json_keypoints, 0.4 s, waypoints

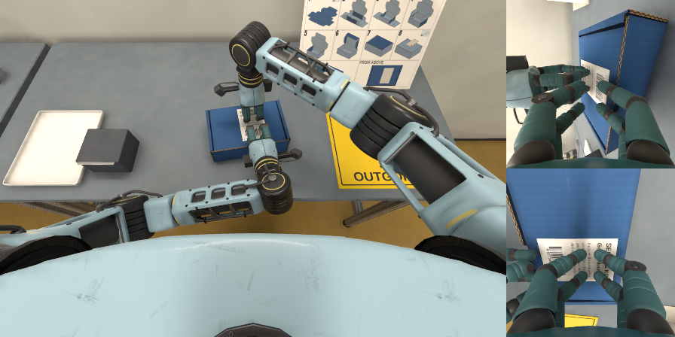R 516 5 905, 1 0 -100, 98 18 1, 9, tips 19 -13 131, 19 13 131, -19 12 131, -19 -12 131. L 436 -8 919, 89 17 -42, -41 -8 -91, 17, tips 19 17 132, 19 -16 131, -19 -16 131, -19 16 131. Base. Head 0 66. Camera 110 0 1420, 41 0 -91, 0 -100 0
{"right": {"points": [515.1, 5.2, 1025.0, 501.5, 2.8, 904.9, 530.2, 8.1, 905.1], "thumb": [19.1, -12.8, 131.4], "index": [18.6, 12.5, 131.2], "middle": [-18.6, 12.0, 131.0], "ring": [-18.6, -12.2, 131.5]}, "left": {"points": [328.9, -28.5, 969.3, 428.4, -9.8, 902.3, 443.5, -6.8, 935.6], "thumb": [19.0, 16.8, 131.6], "index": [18.6, -16.1, 131.2], "middle": [-18.6, -16.4, 131.0], "ring": [-18.6, 16.0, 131.2]}, "base": [0.0, 0.0, 0.000], "head": [0.000, 1.151]}

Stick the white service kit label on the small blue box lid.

{"right": {"points": [535.3, 7.7, 1018.9, 520.1, 4.9, 898.8, 550.6, 10.5, 898.9], "thumb": [18.5, -13.6, 131.9], "index": [18.6, 14.1, 132.2], "middle": [-18.6, 15.1, 132.7], "ring": [-18.6, -14.7, 132.0]}, "left": {"points": [339.1, 59.5, 990.7, 429.0, 60.3, 905.9, 457.5, 69.6, 956.9], "thumb": [19.0, 27.8, 131.6], "index": [18.6, -28.1, 131.2], "middle": [-18.6, -28.4, 131.0], "ring": [-18.6, 28.0, 131.2]}}
